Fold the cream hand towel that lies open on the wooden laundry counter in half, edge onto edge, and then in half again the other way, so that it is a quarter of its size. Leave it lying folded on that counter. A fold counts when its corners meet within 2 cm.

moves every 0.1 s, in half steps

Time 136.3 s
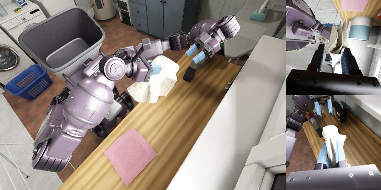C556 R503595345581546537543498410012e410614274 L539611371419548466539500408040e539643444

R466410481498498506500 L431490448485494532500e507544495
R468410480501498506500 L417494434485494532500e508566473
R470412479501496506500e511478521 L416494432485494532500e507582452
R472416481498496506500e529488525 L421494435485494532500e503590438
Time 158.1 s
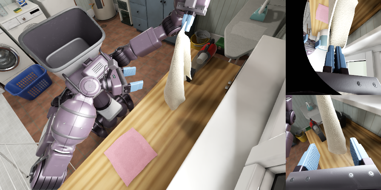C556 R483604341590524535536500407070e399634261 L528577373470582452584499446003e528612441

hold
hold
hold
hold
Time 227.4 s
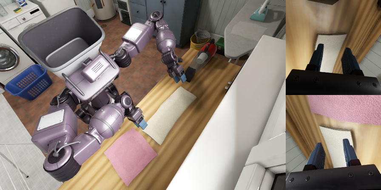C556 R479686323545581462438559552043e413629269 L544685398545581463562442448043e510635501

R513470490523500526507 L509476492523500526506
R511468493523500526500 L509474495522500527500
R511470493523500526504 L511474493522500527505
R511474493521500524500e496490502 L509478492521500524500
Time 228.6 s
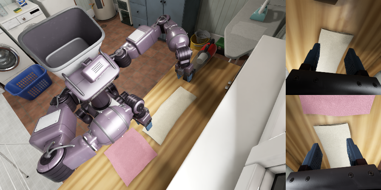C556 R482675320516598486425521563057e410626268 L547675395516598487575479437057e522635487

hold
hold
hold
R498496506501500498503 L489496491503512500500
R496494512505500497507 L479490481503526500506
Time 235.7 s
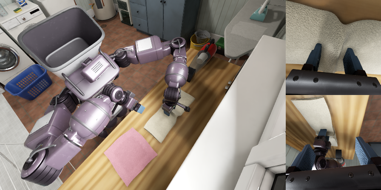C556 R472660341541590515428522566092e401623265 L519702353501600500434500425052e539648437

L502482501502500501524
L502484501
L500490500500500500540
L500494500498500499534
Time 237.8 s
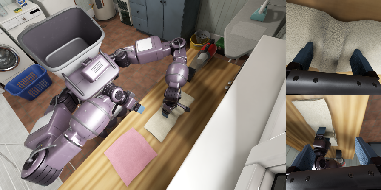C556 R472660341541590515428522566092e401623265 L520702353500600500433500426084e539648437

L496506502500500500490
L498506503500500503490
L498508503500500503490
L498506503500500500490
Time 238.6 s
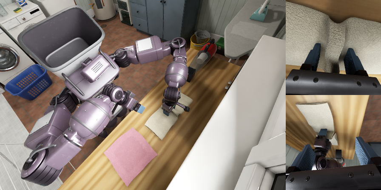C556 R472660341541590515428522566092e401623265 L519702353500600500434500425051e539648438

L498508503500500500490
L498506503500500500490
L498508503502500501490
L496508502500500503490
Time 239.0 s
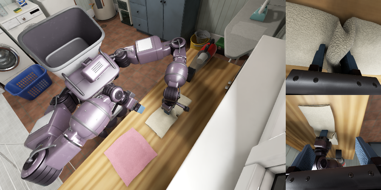C556 R472660341541590515428522566092e401623265 L519702354500600500434500425037e539648438

L498508503499500502490
L498508503500500500490
L497508500502500501490
L497508500502500501490
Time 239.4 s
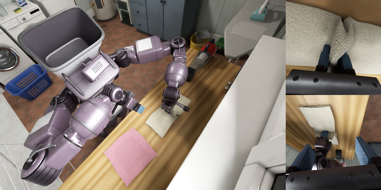C556 R472660341541590515428522566092e401623265 L518702354500600500434500425019e539648438

hold
hold
hold
R483498489 L500506503
R463494476 L500504500499500502507
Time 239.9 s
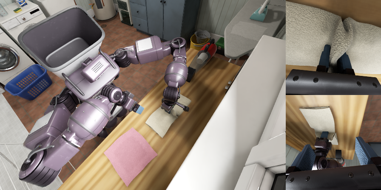C556 R470660339541590515428522566092e399623265 L518702354500600500433500425018e539648438

R447492464 L494492495
R438490459 L489478489498500503500
R429488454 L480458477493500505500
R422488451e389506486 L474442469492500507507
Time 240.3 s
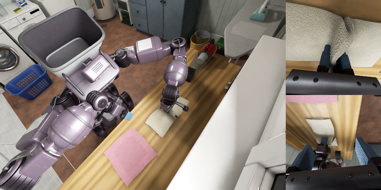C556 R458658331541590515428522566092e381625260 L516697351498600498433497425017e539647436

R422488451e383504494 L468426462491500508500
R424490451e382510501 L465414454488500509500
R427490450e380516507 L461414449490498510507
R427488453e387514518 L455412447491498508500
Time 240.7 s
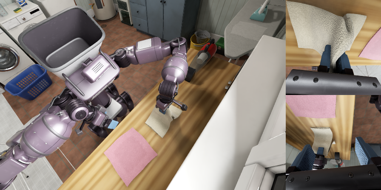C556 R439654319542590515428523566092e355627260 L507676340491599490434486426015e538641429

R437490461 L455414447491498508500
R450494466 L458418447490496510500
R464498474 L458432447491498508500e484472449
R475496483 L457446448492500507500e482474448
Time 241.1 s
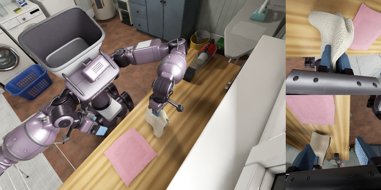C556 R430653313541590515428522566092e336630264 L498661330486598484436479426015e535635418

R488498493 L460462453493498505500e485484455
R498500499 L470478464495498503500e487492464
L483490479498500503500e494496482
hold
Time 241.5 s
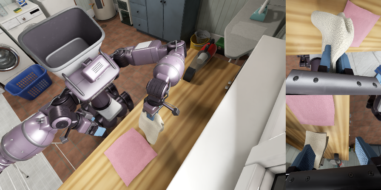C556 R428653312541590514428522566092e334630265 L491655322483597481437474426015e532632410

hold
hold
hold
hold
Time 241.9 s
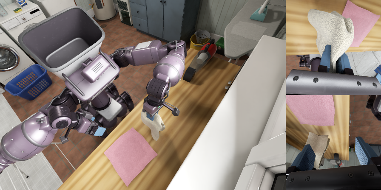C556 R428653312541590514428522566092e334630265 L491655322483597480437474426015e532632410

L500500500
L500500500499500502500
hold
hold
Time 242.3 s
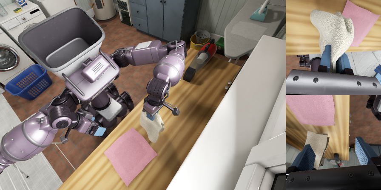C556 R428653312541590514428522566092e334630265 L491655323483596480437474427015e532632410

hold
hold
hold
hold
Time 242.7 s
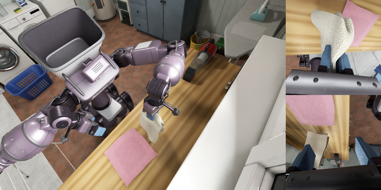C556 R428653312541590514428522566092e334630265 L491655323483596480437474427015e532632410

hold
hold
L507518508498500503500
L516536518493500505500
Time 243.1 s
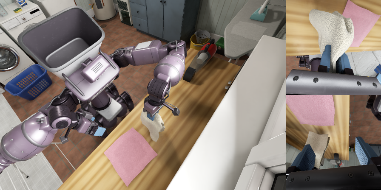C556 R428653312541590514428522566092e334630265 L492656323482596479437473427015e533633411

L530544533490500510500
L540540547486500512500
L550536560484500513500
L556532567483498515500e515530614
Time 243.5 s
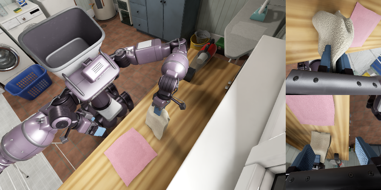C556 R428653312541590514428522566092e334630265 L502666334473591469441459431015e538642428

L560532570482498516500e507528620
L560534570482500516500e498526616
L558542566483500515500e492524608
L555548563483500515500e485520600
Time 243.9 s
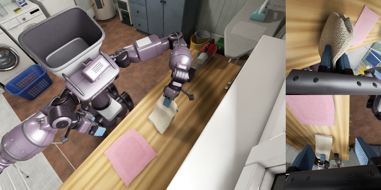C556 R428653312541590514428522566092e334630265 L513673348464584458446445436015e538647453

L551554561483500515500e481518589
L553556559484500513500e478512580
L551560558486498512500e477508571
L548562556487498510500e478504557
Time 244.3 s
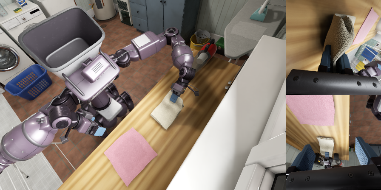C556 R428653312541590514428522566092e334630265 L524686361456574449452433444015e533650471

L540554547488500509500
L532542538492500507500
L522532527496500505500
L516520518498500503500
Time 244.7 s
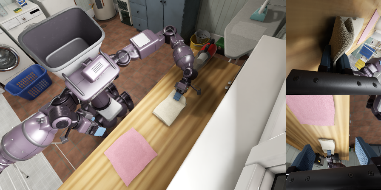C556 R428653312541590514428522566092e334630265 L532696370452567444457426448015e530651478

L508508509497500500500
L502502504
hold
hold
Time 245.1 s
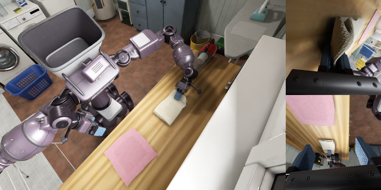C556 R428653312541590514428522566092e334630265 L533697371452567443457426449015e530651479

hold
hold
L498500499
L497500498
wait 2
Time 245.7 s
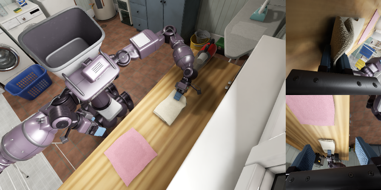C556 R428653312541590514428522566092e334630265 L532697370452567443457426449015e530651479

hold
L501500498500500500525
hold
L500500500
hold
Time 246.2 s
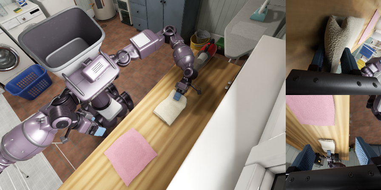C556 R428653312541590514428522566092e334630265 L532697370452567443457426449040e530651479

hold
hold
L505492507
L513480516
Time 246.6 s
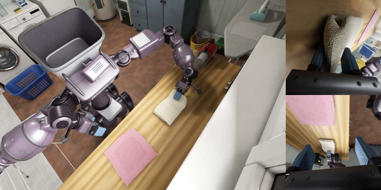C556 R428653312541590514428522566092e334630265 L533696371452567443457426449040e529651479

L521466524
L528454532
L522444533504500498500
L501432524511500493500
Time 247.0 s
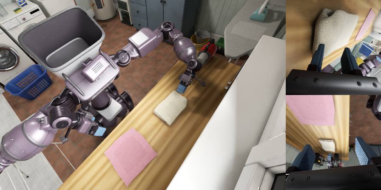C556 R428653312541590514428522566092e334630265 L538685378453569445456427447040e527646483

L479426511517502485500
L463426502522502482500
L447444496522500482500
L429470490518500484500
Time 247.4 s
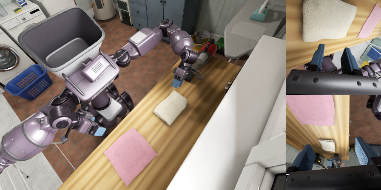C556 R428653312541590514428522566092e334630265 L528671378463582456447443437040e526641483

L414488486516502487500
L410498482516502490500
L414500483514500488500e518498464
L423500488513500490500
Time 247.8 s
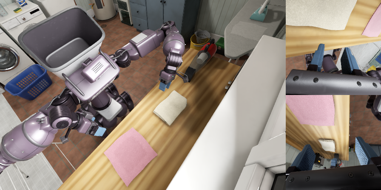C556 R428653312541590514428522566092e334630265 L509671375472590466442456432040e529641477

L436498491511500493500
L451502492508500493500
L469502494505502497500
L487500497
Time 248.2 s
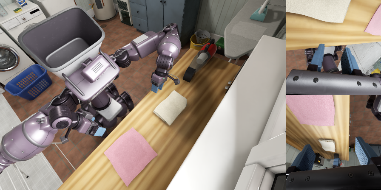C556 R428653311541590514428522566092e334630265 L500671373475593471440462430040e532642470

L497500500500500500500
hold
L500500500
L499502494502494501504
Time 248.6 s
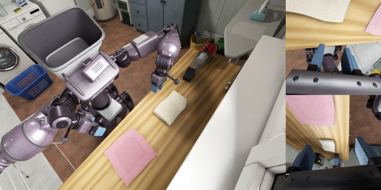C556 R428653312541590514428522566092e334630265 L500671373476593471440462429040e532642470

L500506484506484499500
L499510472510474500509
L500514464513466500500
L498516460514460498507
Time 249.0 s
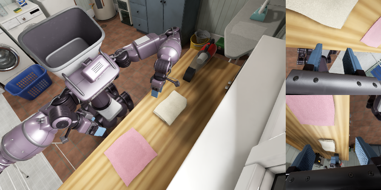C556 R428653312541590514428522566092e334630265 L500673367482595474457469415055e535644462

L499516456515458497500
L499518453517456498507
L497518455516454500500
L499518456514452498507e506498431
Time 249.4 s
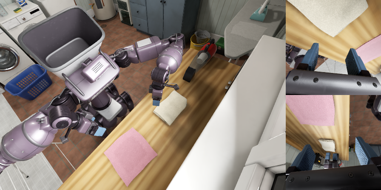C556 R428653312541590514428522566092e334630265 L500677358490597480484479404063e539645446

L499518456515452497500e503494431
L497518455517454498507
L497516455516454500500
L499516456516454500506
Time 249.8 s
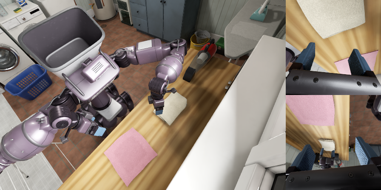C556 R428653312541590514428522566092e334630265 L499681347497600491524492403083e539645431

L497518455517454498500
L498524458514454498503
L499534466510452500500
L504544475506452499500
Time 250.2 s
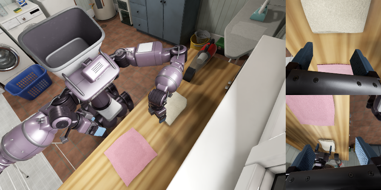C556 R428653312541590514428522566092e334630265 L499687338499600500557500418086e537647418

L505548481503456500500e498514480
L502550484500464500500
L503548490498474499500
L501544496500484500500
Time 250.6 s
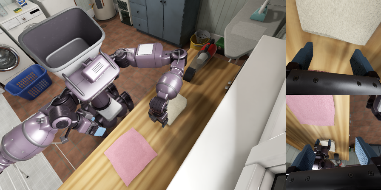C556 R428653312541590514428522566092e334630265 L500698335500600500575500434086e537651414

L500536497
L500524500
hold
hold
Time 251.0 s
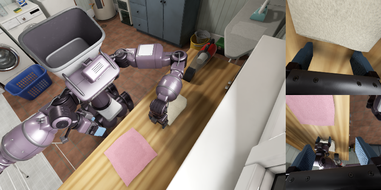C556 R428653312541590514428522566092e334630265 L500702335500600500576500435086e537654414

L500500500
hold
hold
hold
L503504502
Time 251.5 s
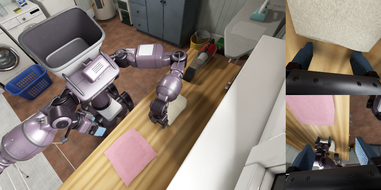C556 R428653312541590514428522566092e334630265 L500702335500600500576500435086e537654414

L505510507
L507510508
L508504509
L507500511
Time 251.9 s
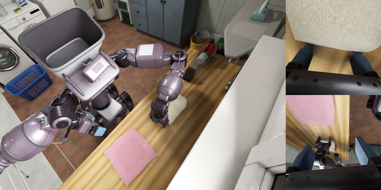C556 R428653312541590514428522566092e334630265 L501704337500600500576500435086e538655416

L509502512
L510502510
L510502510
L510504510
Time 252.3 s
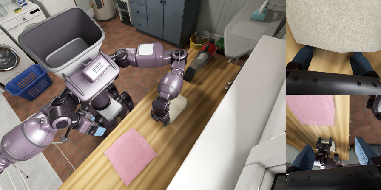C556 R428653312541590514428522566092e334630265 L503704339500600500576500435086e538655419

L510504510
L511504511
L510502513
L509504512
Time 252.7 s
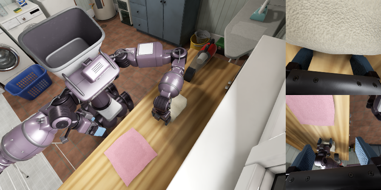C556 R428653312541590514428522566092e334630265 L505704341500600500576500434086e539655422

L505502507
hold
hold
hold
L502498501500496500500
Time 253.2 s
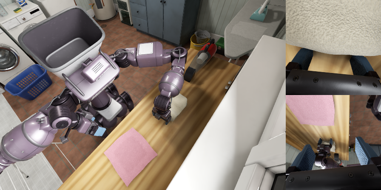C556 R428653312541590514428522566092e334630265 L506704342500600500575500434086e539655423

L503492500
L503488500
L502488501
L503490502
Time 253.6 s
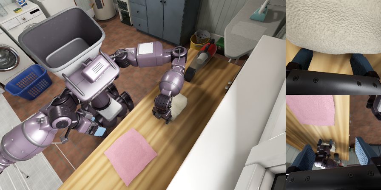C556 R428653312541590514428522566092e334630265 L506702342500600500577500436086e539654423

L503492502
L503496505
L504498508
L507500508
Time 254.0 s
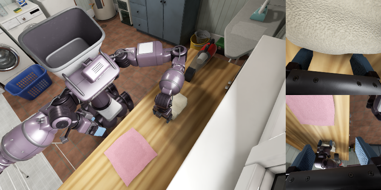C556 R428653312541590514428522566092e334630265 L507701343500600500577500436086e539653425

L505500507
hold
L502500501
hold
hold
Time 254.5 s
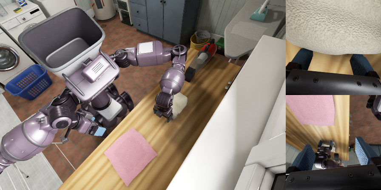C556 R428653312541590514428522566092e334630265 L508701344500600500577500436086e539653426

L495500493
L490500487
L487500484
L484500482
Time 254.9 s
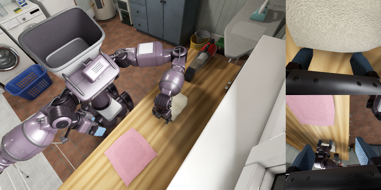C556 R428653312541590514428522566092e334630265 L506701342500600500577500436086e539653423

L482500478
L480498477503502500503
L483494486500512500503
L487488497500522500504e498488496
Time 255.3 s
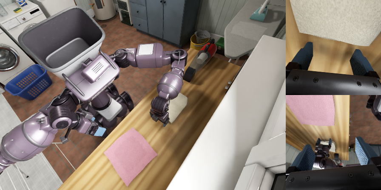C556 R428653311541590514428522566092e334630265 L502700338500600500574500433086e538654417

L489480504500534500500
L486476504500542500508
L485478506499546502500
L487478510500546500500
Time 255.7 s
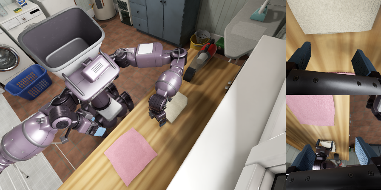C556 R428653311541590514428522566092e334630265 L499695339500600500547500412094e538651417

L489484517503548500500
L491492521506548499500
L495500526511548499500
L496502528511548499500e500492503
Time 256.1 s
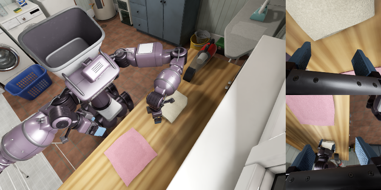C556 R428653312541590514428522566092e334630265 L497693344502600506512506401094e538651418

L496500528511546499500
L497498530511546499500
L497502530511548499500
L498502529511548499500
